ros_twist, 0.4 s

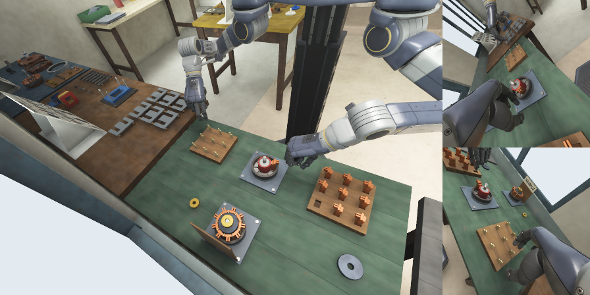R 345 -296 928, 0 0 -100, 87 50 0, 52, tips 15 14 124, 24 81 126, 6 80 125, -10 40 66, -21 39 59. L 412 105 903, 15 -1 -99, -8 100 -2, 9, tips 15 -30 124, 15 -64 126, 6 -44 74, -10 -40 66, -21 -39 59. Base. Camera 780 165 1441, -46 -45 -77, -53 83 -17

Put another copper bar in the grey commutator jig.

right_twist: {linear: {x: 0.000, y: 0.000, z: 0.000}, angular: {x: 0.00, y: 0.00, z: 0.00}}
right_gripper: {position: 0.052}
right_thumb: {thumb_x: 0.000, thumb_y: 0.000, thumb_z: 0.000}
right_index: {index_x: 0.000, index_y: 0.000, index_z: 0.000}
right_middle: {middle_x: 0.000, middle_y: 0.000, middle_z: 0.000}
right_ring: {ring_x: 0.000, ring_y: 0.000, ring_z: 0.000}
right_little: {little_x: 0.000, little_y: 0.000, little_z: 0.000}
left_twist: {linear: {x: 0.000, y: 0.036, z: -0.004}, angular: {x: -0.01, y: 0.07, z: 0.69}}
left_gripper: {position: 0.009}
left_thumb: {thumb_x: 0.000, thumb_y: 0.000, thumb_z: 0.000}
left_index: {index_x: 0.000, index_y: 0.000, index_z: 0.000}
left_middle: {middle_x: 0.000, middle_y: 0.000, middle_z: 0.000}
left_ring: {ring_x: 0.000, ring_y: 0.000, ring_z: 0.000}
left_little: {little_x: 0.000, little_y: 0.000, little_z: 0.000}
cmd_vel: {linear: {x: 0.000, y: 0.000}, angular: {z: 0.000}}
